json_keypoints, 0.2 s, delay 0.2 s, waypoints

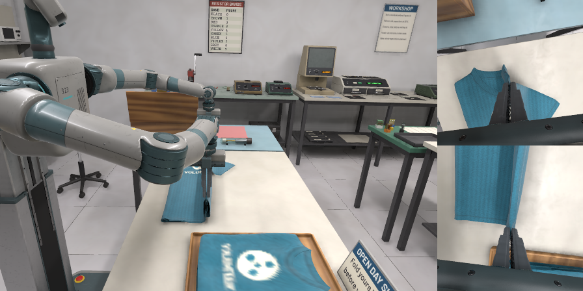R 575 -27 121, 1 0 -100, 100 0 1, 4. L 570 612 120, 1 1 -100, 100 0 1, 3. Base. Camera 590 -935 651, 2 94 -35, 100 -1 3
{"right": {"points": [573.6, -26.8, 240.8, 563.0, -26.5, 120.7, 586.5, -26.6, 120.9]}, "left": {"points": [569.0, 611.3, 240.0, 581.3, 612.0, 120.1, 558.2, 612.1, 119.9]}, "base": [0.0, 0.0, 0.000]}

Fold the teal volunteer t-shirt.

{"right": {"points": [540.1, -27.6, 272.5, 530.0, -27.4, 152.5, 550.6, -27.4, 152.5]}, "left": {"points": [534.3, 612.1, 272.9, 545.2, 612.1, 153.0, 524.3, 612.1, 152.9]}, "base": [0.0, -0.3, 0.000]}
